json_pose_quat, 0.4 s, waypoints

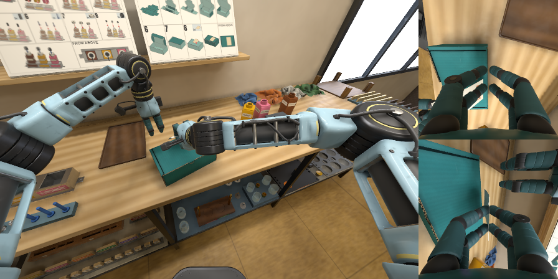R 512 97 166, 69 44 -57, 48 31 82, 0, tips 18 -4 131, 19 7 131, -19 6 131, -19 -6 130. L 551 206 157, 2 1 -100, 84 54 2, 3, tips 19 9 131, 19 -10 131, -19 -9 131, -19 9 131. Base. Head 0 43. Camera 137 1 494, 73 0 -68, 0 -100 0
{"right": {"position": [0.512, 0.097, 0.166], "rotation": [0.224, 0.426, 0.778, 0.404], "gripper": 0.000, "thumb": [0.018, -0.004, 0.131], "index": [0.019, 0.007, 0.131], "middle": [-0.019, 0.006, 0.131], "ring": [-0.019, -0.006, 0.130]}, "left": {"position": [0.551, 0.206, 0.157], "rotation": [0.005, 0.480, 0.877, 0.007], "gripper": 0.003, "thumb": [0.019, 0.009, 0.131], "index": [0.019, -0.010, 0.131], "middle": [-0.019, -0.009, 0.131], "ring": [-0.019, 0.009, 0.131]}, "base": [0.000, 0.000, 0.000], "head": [-0.002, 0.750]}

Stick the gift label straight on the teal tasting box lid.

{"right": {"position": [0.494, 0.085, 0.122], "rotation": [0.223, 0.428, 0.776, 0.405], "thumb": [0.018, 0.007, 0.125], "index": [0.019, -0.010, 0.122], "middle": [-0.019, -0.010, 0.122], "ring": [-0.019, 0.007, 0.123]}, "left": {"position": [0.561, 0.156, 0.147], "rotation": [0.004, 0.479, 0.878, 0.007], "thumb": [0.019, 0.010, 0.131], "ring": [-0.019, 0.010, 0.131]}}
